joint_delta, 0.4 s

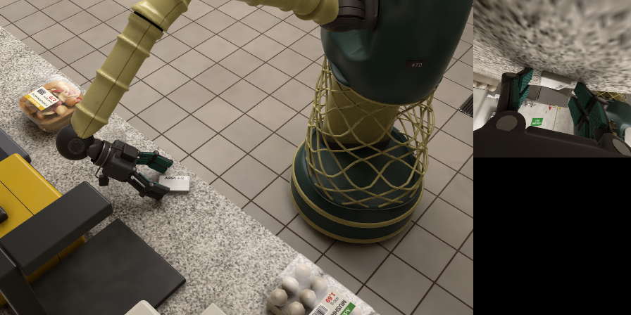R joints 143 51 -30 70 20 -94 36, 572 -744 828, 4 82 -57, -100 5 0, 76. Torso joints 454. Camera 1379 -599 1821, -66 3 -75, 4 100 1

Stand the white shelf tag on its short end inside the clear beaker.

R505497496506499505499486
